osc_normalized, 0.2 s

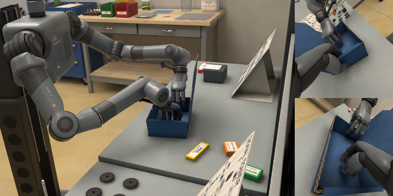R 548 -45 818, 1 1 -100, 44 90 1, 15, tips 17 32 122, 25 61 124, 6 66 124, -14 67 121. L 579 124 842, 2 0 -100, 7 100 0, 3, tips 17 -46 120, 25 -65 123, 6 -67 123, -14 -67 120. Base. Camera 617 -1232 1477, -12 91 -41, 99 10 -5

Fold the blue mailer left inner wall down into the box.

[0.000, 0.000, 0.000, 0.000, 0.000, 0.000, 0.57, 0.000, 0.000, 0.000, 0.000, 0.000, 0.000, 0.000, 0.000, 0.000, 0.000, 0.000, 0.000, 0.002, -0.006, -0.019, -0.022, -0.125, -0.003, 0.99, -0.006, 0.038, 0.025, 0.000, -0.024, 0.011, 0.000, -0.017, 0.007, 0.000, 0.000, 0.000, 0.000, 0.000, 0.000]
